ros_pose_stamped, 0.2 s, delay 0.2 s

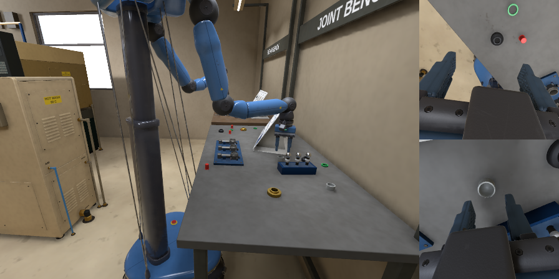R 430 -419 68, 0 -1 -100, 50 -86 0, 46. L 601 213 232, 0 0 -100, 0 -100 0, 94. Base. Camera -457 -879 424, 62 72 -31, 76 -65 0
right_pose: {position: {x: 0.4304, y: -0.4186, z: 0.0676}, orientation: {x: 0.965, y: 0.261, z: -0.003, w: 0.003}}
right_gripper: {position: 0.0464}
left_pose: {position: {x: 0.6014, y: 0.2130, z: 0.2320}, orientation: {x: -1.000, y: 0.000, z: 0.000, w: 0.000}}
left_gripper: {position: 0.0940}
base: {forward: 0.0000, left: 0.0000, turn_left: 0.000}

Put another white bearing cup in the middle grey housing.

right_pose: {position: {x: 0.4364, y: -0.4118, z: 0.0609}, orientation: {x: 0.963, y: 0.271, z: 0.001, w: 0.000}}
left_pose: {position: {x: 0.6011, y: 0.2136, z: 0.2320}, orientation: {x: -1.000, y: 0.000, z: 0.000, w: 0.000}}
base: {forward: -0.0001, left: -0.0002, turn_left: 0.000}
